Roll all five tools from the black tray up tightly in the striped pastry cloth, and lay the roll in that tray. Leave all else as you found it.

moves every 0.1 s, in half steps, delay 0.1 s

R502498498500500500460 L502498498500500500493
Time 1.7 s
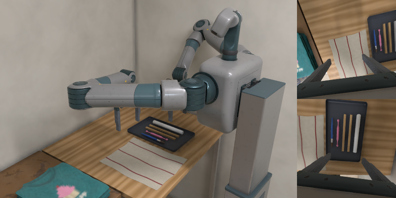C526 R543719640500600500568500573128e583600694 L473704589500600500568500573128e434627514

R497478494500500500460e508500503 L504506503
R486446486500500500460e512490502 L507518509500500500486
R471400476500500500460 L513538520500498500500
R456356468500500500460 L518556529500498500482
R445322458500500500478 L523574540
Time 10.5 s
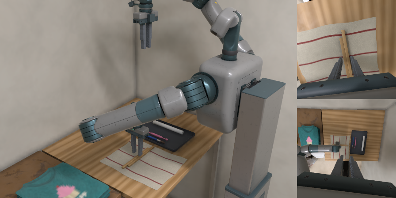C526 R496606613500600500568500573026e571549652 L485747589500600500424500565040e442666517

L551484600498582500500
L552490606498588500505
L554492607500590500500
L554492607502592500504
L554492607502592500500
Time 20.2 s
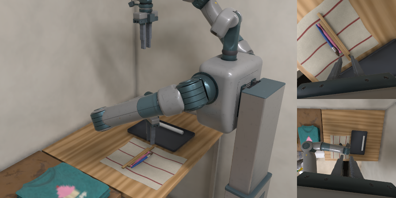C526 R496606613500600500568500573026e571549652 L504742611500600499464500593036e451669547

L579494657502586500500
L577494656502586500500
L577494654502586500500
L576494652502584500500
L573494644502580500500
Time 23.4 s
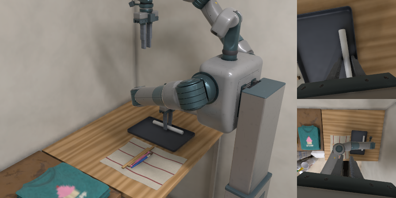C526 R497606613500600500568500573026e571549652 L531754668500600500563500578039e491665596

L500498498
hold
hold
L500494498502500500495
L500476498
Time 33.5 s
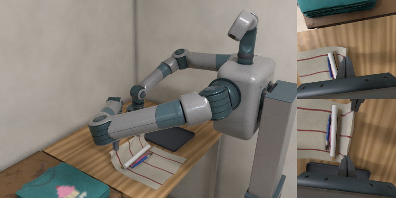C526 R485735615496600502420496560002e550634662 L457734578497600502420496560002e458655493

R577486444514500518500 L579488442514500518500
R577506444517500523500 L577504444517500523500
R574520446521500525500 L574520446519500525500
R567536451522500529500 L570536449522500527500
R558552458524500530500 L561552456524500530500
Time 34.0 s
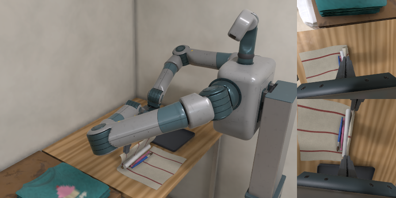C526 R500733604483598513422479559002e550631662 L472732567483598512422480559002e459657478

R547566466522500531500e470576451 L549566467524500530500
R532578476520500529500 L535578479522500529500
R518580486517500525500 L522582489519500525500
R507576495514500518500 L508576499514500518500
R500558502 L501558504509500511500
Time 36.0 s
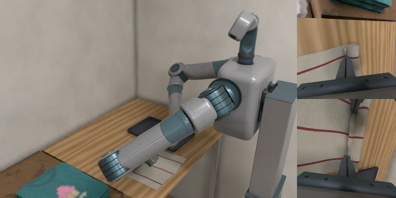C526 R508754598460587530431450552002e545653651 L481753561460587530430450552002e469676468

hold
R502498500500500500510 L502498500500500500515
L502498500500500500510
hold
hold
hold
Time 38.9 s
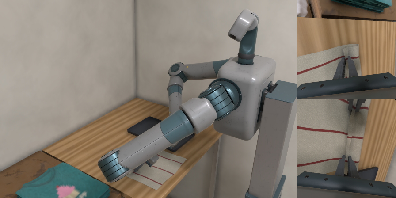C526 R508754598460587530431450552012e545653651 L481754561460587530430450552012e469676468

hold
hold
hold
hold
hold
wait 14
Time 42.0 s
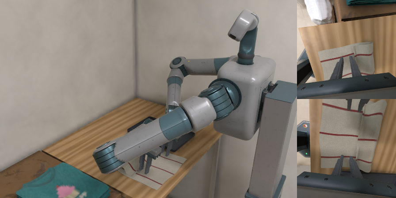C526 R524748586490599508421487560024e547646656 L496749549490599507421488560024e465669470

R597510429 L595508430486500484500
R579512440493500491505 L577512444493500491505
R556520459 L554520461e514518488
R538528475498500498497 L536528475498500498497e509514493
R520536489 L520534487e508514497
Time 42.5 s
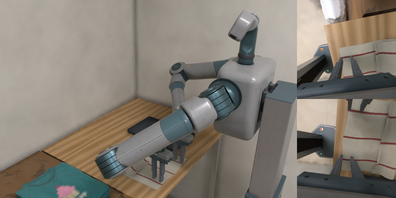C526 R540751573500600500420500560029e546653653 L512751537500600500420500560029e467672466

R511536495500500500497 L511534495500500500497
R504526501 L504524501
R502512500500500502497 L500512502500500500497
R500506502 L500506502
R500504502500500500497 L498506502500500500497
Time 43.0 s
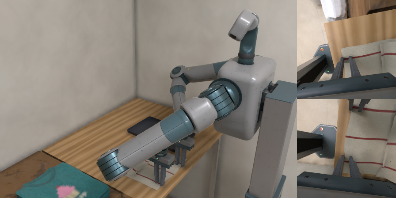C526 R542756573499600500420499560021e547658651 L513756536500600500420500560021e469674466

L497506504
R499504504500500498497 L497506504500500500497
hold
R499504504498500500497 L497506504500500500497
hold
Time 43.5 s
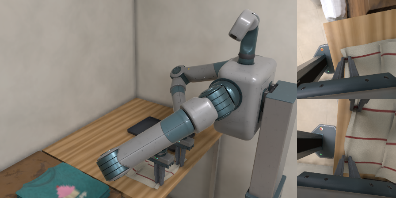C526 R541756573500600501420499560012e547657651 L513756537501600500420501560013e468674466

R500504502498500500497 L500504502498500500497
R499494504497500495500 L498494502496500497500
R499482504493500489497 L498482502493500491497
R497464506486500482500 L495464505486500484500
R495448505483500477500 L495448507483500479497
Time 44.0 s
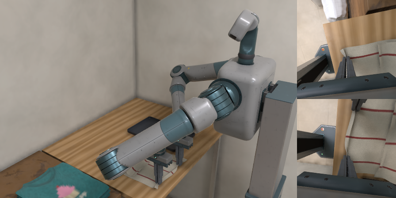C526 R541755574503600498420503560002e547657652 L512755537504600498420504560004e468673467

R497456506486500482500 L497456506486500482500
L499472504
hold
hold
L504498501498500500507
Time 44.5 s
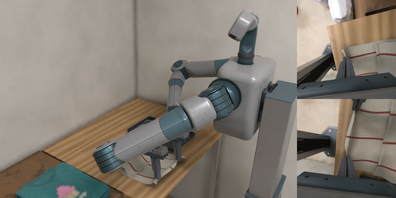C526 R540749574512599491421515559002e549650657 L511749538513599491421516560002e465668469

R502498500
hold
L502498500500500500500
hold
hold
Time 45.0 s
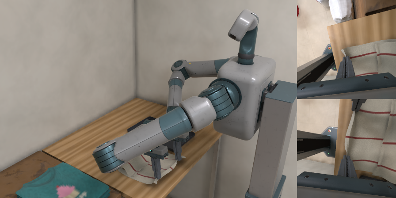C526 R540749574512599491421515559002e549650657 L511749538513599490421516560002e465668470

hold
hold
R497478504496500497500 L497478506498500498500
R491452509493500493500 L492454511497500495500
R479422517491500491500e508436529 L481424520493500491500
R470402526491500489500 L470404526491500491500
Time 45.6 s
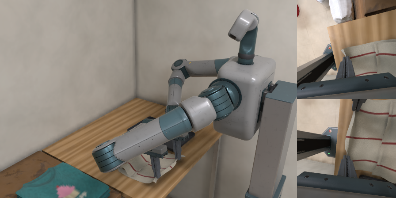C526 R539746575513599490421517559002e549648658 L510746538514599490421517559002e464667470

R454392538493500491500 L457396536493500491500
R443394547 L445396545
R432400555 L434402551498500498500e475434537
R423410560500500500500 L425410558500500502500
R414424567503500505500 L416426567503500505500
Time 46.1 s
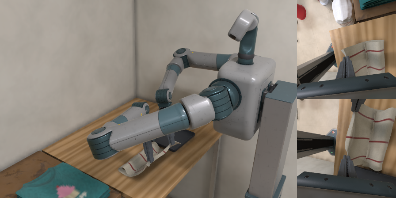C526 R529726582519597486422524558002e552633664 L501727545519597486422523559002e459656475

R407442574505500507500e507454509 L409442574505500509500
R398460579509500511500e500462500 L402460577509500511500
R396476582510500514500 L398476581510500514500
R393496584512500516500 L396496580512500516500
R393514584514500518500 L394514580514500518500
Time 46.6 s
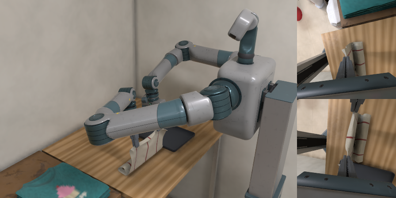C526 R510715597514598489421518559002e553623666 L482716560514598490421518559002e456647483

R396536580514500518500e484518486 L398536579513500520500
R402556577515500520500e482528481 L403552575515500522500e502514531
R411574570515500520500e481540479 L412572568515500522500e507532535
R420590564515500520500e481552479 L421586560515500522500e510540528
R434604551514500518500 L436602550512500518500
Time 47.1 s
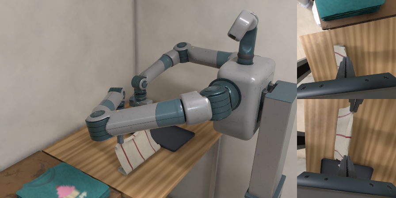C526 R489722612503600498420504560002e551627663 L461723575503600498420503560002e456649491

R452614540 L452612538508500513500
R470614526 L470612524
R486608512 L488604512
R502594502e493562477 L502590500
R509576495 L509572495
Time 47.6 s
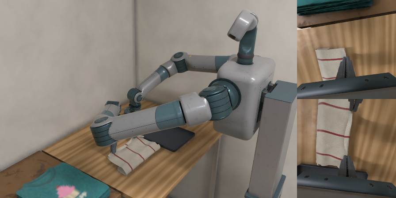C526 R479744620496600503420495560002e548641658 L451744583495600503420494560002e459659497

R509548495 L509546493
hold
R504508499
hold
L502500500
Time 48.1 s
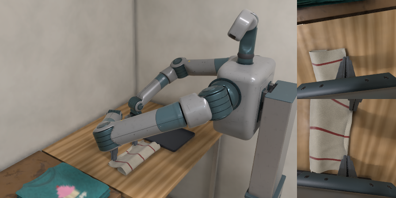C526 R479754620495600504420494560002e547647656 L452754582494600504420493560002e461664497

hold
R502498500500500502509 L502498500502500500515
L504498501502500500510
hold
hold
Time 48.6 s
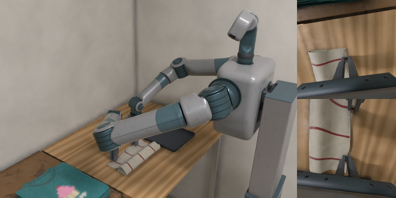C526 R479754620495600503420494560011e548647656 L452754582494600504420493560012e461664497

R504482503502500500509 L502488500500500500505
R505454507 L500472502
R510416516 L505456505500500500510
R519384523498500498500 L521444507
R528352532497500495505e528406546 L545446508498500498509
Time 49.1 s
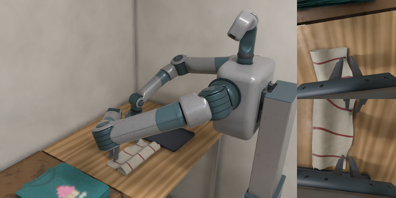C526 R480746621494600504420493560020e548643658 L452750582495600505420493560027e460663496

R537322540495500493500e541388554 L566460507
R539296536493500493500e544372549 L580474505497500495509
R541278524493500493500 L586484504497500495500
R540266504495500493500 L588486504497500495508
R538260485e533366507 L588488504497500495500
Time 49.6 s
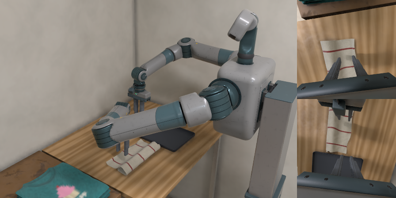C526 R486709627497600501420497560025e557620669 L466743584497600503420495560053e460661498

R536256473e529362492 L588488504497500495508
R535254465e529362482 L586488504497500495500
R534252460e526366471 L578488503497500495505
R534252458e526370461 L566490503
R534256460e523376453 L548492503
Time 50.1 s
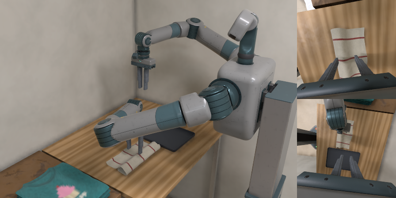C526 R492661622498600500420499560025e564592669 L482741585499600501420499560066e461663502

R532266460e520384446 L530496500
R529292466e516402446
R525330469e511422449
R519382478
R512432488
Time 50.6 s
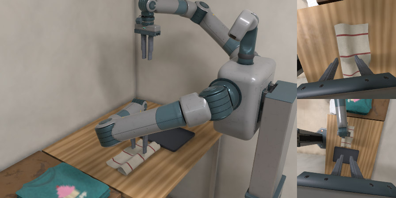C526 R498619616499600500420499560025e570570660 L487741585500600501420499560066e461664504

hold
hold
R502496498
hold
L502500500500500500503
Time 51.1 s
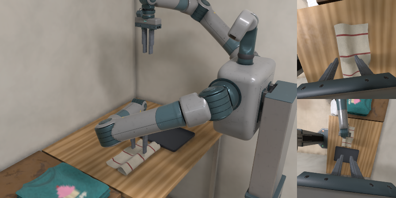C526 R499613615499600500420500560025e570566657 L487741585500600501420499560066e461664504

L502516500
L502534500498502500495
L500548500
L500550500498500500490
L500540500
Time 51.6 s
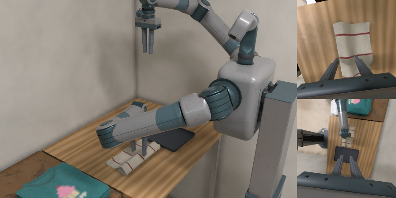C526 R498613615499600500420499560025e570566657 L486746585500600500420500561054e462666505

L502526498500500500489
L502512500
L502506500
hold
hold
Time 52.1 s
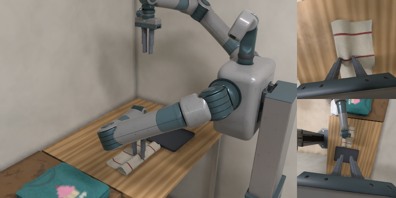C526 R499613615499600500420500560025e570566657 L486751585500600500420501560043e463669505

hold
hold
hold
L502498498500500502497
hold
L502498498500500500497
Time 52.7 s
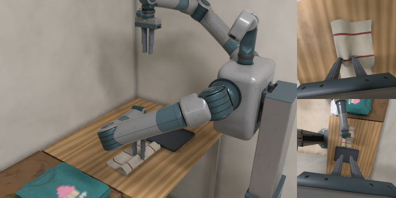C526 R498613615499600500420500560025e570566657 L486751585500600500420500560040e463669505

hold
L502498500500500500497
hold
L502498500500500500497
hold
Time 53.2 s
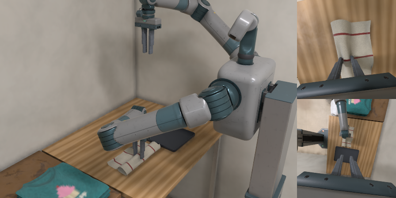C526 R498613615499600500420500560025e570566657 L486751585500600500420500560034e463669505

L502498498500500500497
hold
L502498498500500500497
hold
L502498500500500500497
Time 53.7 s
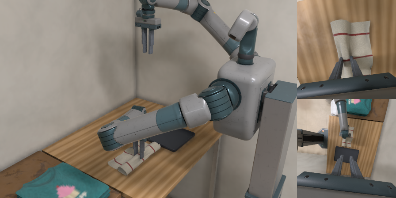C526 R498613615499600500420500560025e570566657 L486751585500600500420501560029e463669505

L502494500
L502490500
L502484500
L502480498
L502478498
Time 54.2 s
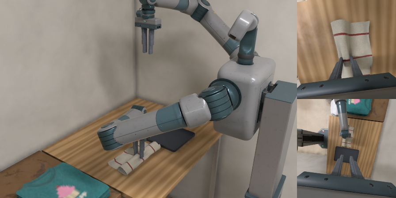C526 R498613615499600500420500560025e570566657 L486750585500600499420501560029e463668505

L502480498
hold
L502490500
hold
hold
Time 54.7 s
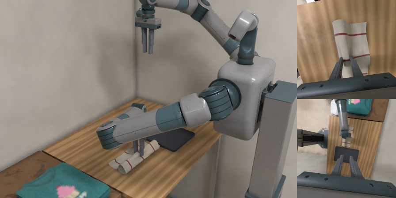C526 R498613615499600500420500560025e570566657 L486747585500600500420501560029e463667505

hold
L502488498
L504478501
L504466501
L503458505
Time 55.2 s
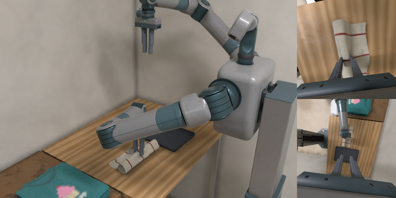C526 R498613615499600500420500560025e570566657 L486746585500600500420501560029e462666505

L505446509
L508434515
L513426524
L518424533500502500500
L520434541500514500500
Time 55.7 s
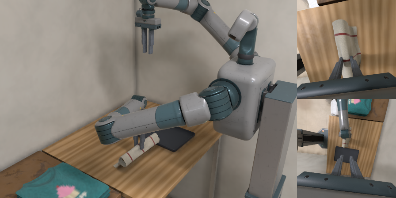C526 R498613615499600500420500560025e570566657 L487736587500600500420500560029e461661507

L524448548500530500500
L525462554500548500500
L528474558500560500500
L529482567502566500500
L532488571502570500500
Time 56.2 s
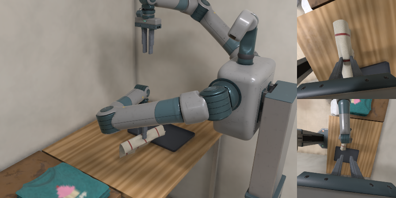C526 R498613615499600500420500560025e570566657 L491726597500600500435501576029e461656518

L534490573502570500500
L534492575502570502500
L536496578502570502500
L535498580502570500500
L537498582500570500500
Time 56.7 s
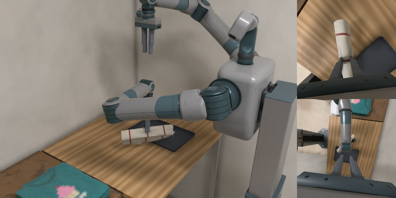C526 R499613615499600500420500560025e570566657 L497725612500600500479500598029e466653533

L537500584500570500500
L538502586500570500500
L538504586502570500500
L538504586502568500500
L537506582502566500500
